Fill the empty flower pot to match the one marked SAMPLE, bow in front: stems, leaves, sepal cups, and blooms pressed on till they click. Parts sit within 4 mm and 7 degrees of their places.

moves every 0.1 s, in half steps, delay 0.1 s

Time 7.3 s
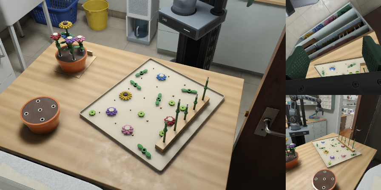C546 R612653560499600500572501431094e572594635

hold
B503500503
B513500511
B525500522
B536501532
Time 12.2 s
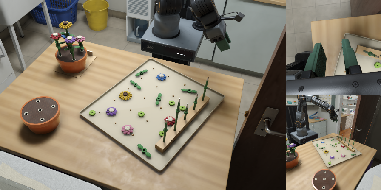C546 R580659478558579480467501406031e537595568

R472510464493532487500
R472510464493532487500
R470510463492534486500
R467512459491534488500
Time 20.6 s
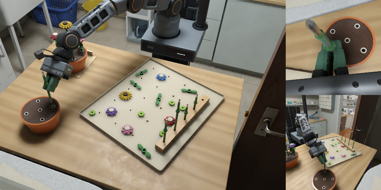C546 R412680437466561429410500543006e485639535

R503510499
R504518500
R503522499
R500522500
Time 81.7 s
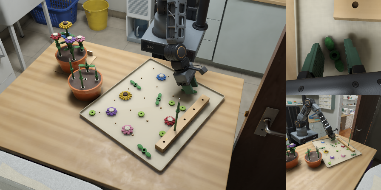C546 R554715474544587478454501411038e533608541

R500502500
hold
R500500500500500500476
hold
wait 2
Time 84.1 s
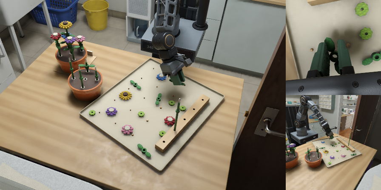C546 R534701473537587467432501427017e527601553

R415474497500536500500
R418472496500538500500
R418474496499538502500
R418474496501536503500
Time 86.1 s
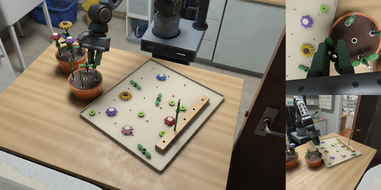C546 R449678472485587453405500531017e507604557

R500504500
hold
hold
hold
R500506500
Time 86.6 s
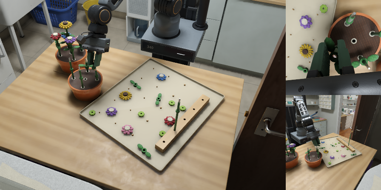C546 R449679472485587453405500531017e507604557

R500514500
R500520500
R500520500
R502520501
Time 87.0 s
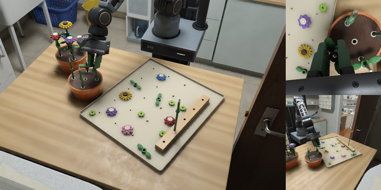C546 R449682472485587453405500530017e506605556

R502518501
R500510500
hold
hold
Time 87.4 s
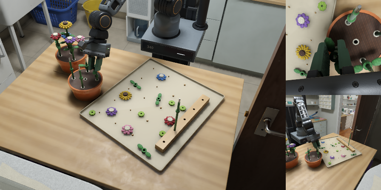C546 R450685472485587453405500530017e506605556

hold
R500500500
R500502500
R500508500
R500510500
R500506500
hold
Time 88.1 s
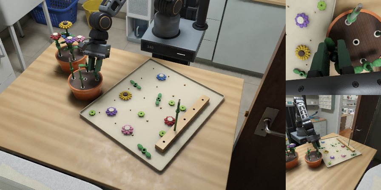C546 R450686472485587453405500530017e505605555

hold
R500516500
R500530500
R500528500
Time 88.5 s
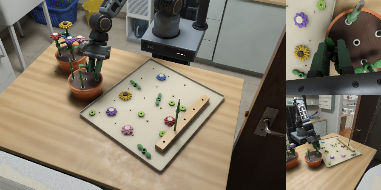C546 R450689472485587453405500530017e505606555

R500518500502500501521
R502510501
R500504500
hold
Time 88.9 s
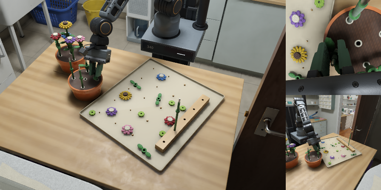C546 R450692473484587453405499530022e504607553

hold
hold
hold
hold
R500478500
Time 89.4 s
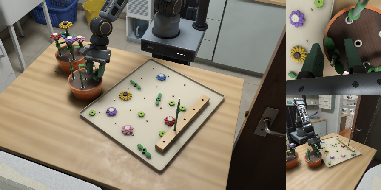C546 R450692473484587453405499530038e504607553

R500454500
R505434498498500499500
R514430492498496499500
R538448473498486499500
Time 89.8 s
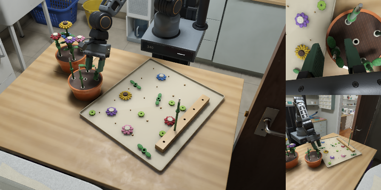C546 R450681472485587453405500530038e507604557

R561478456497478501500
R573510446495474502500
R576532448493472501503
R575544450493472501500
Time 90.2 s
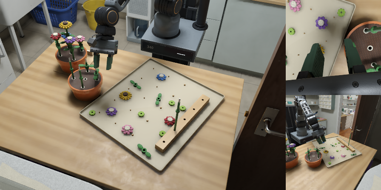C546 R464679462493585448401500514038e511604553

R573548449493472501500
R573550451492472498500
R573550451492474498500
R573552451492474498500
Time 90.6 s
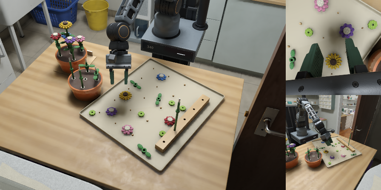C546 R480689451505582443400500492041e512609545

R569554453494474499500
R560552457494478499500
R551550464496484500500
R539544475498490499500
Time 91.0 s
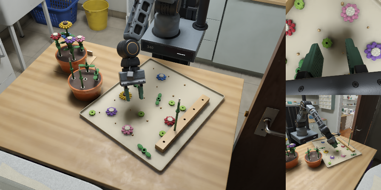C546 R494701441515580442403500475041e513616536

R522534485498494499500
R509522491
R504512497
R503506499
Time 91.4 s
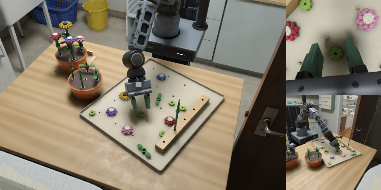C546 R499707438518579441404500471041e513619533

hold
hold
hold
R499520502
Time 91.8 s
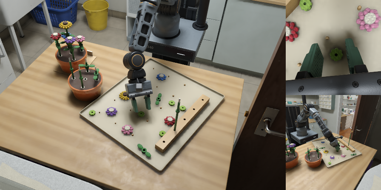C546 R499708438518579441404500471041e513619533

R499538502500498500500
R500538500
R500524500
R500512500
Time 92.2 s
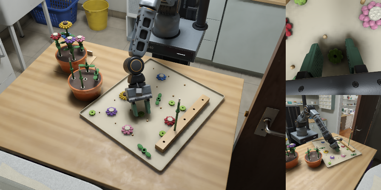C546 R499715438518579442404500470041e512623530

hold
hold
R500498500500500500479
hold
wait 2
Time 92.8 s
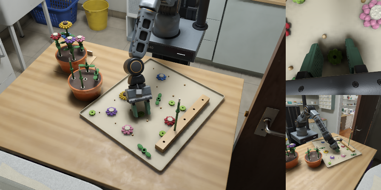C546 R499715438518579442404500470041e512623530

hold
hold
hold
hold
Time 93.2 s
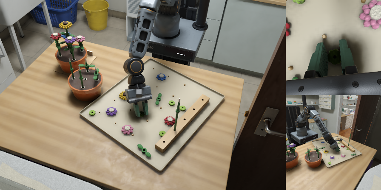C546 R499715438518579442404500470023e512623530

R500500500500500500496
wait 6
R495476504500502500500
R485450510500504500500
R464434528500510500500
R445432543500516500500
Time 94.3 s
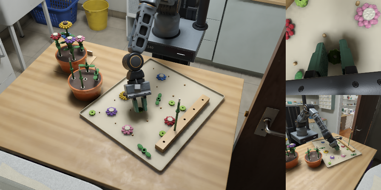C546 R497708440517579441404500473023e513620533

R434434550500520500500
R429438555500522500500
R426442555500524500500
R426442555503526499500
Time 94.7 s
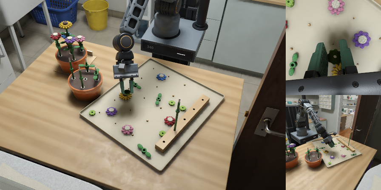C546 R482694451507579439401500488023e511610544

R426442555503526499500
R425444557500526500500
R423448558500528500500
R422452560502528501500
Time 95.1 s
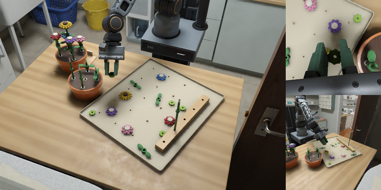C546 R464680465494579439401501511023e511602558

R418460562502528501500
R415470563500528500500
R419486561500526500500
R426500555500524500500
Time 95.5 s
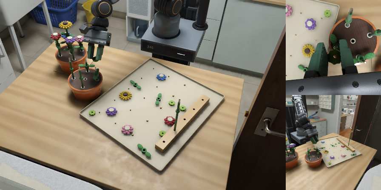C546 R446673479482579442405501531023e509600565

R446516541502516501500
R466524525501510503500
R484520512
R494512506500502500500
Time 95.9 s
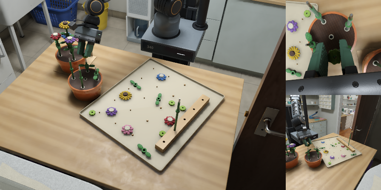C546 R438677486476579444408500539023e507601565

R499506502
hold
hold
hold
R500508500
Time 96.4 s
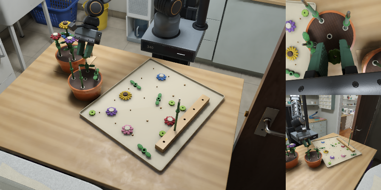C546 R437678486476579444408500539023e506601565

R500516500
R500518500
R500514500
R500508500
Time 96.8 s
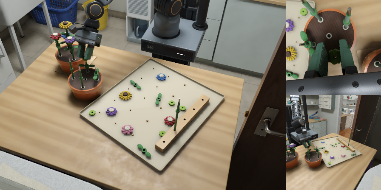C546 R438681486476579444408500539023e506601564

hold
hold
hold
R500508500
R500516500
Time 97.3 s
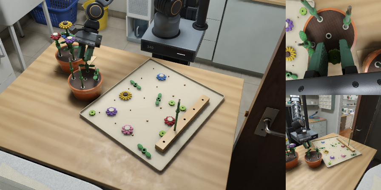C546 R437682486476579444408500539023e505602564

R500516500
R500512500500500500517
R500506500
R500502500
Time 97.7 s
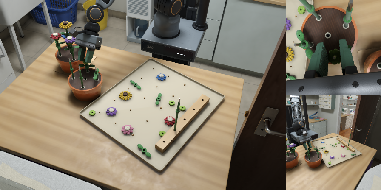C546 R438685486476579444408500539023e504602563

hold
hold
hold
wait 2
R506476494500498500500
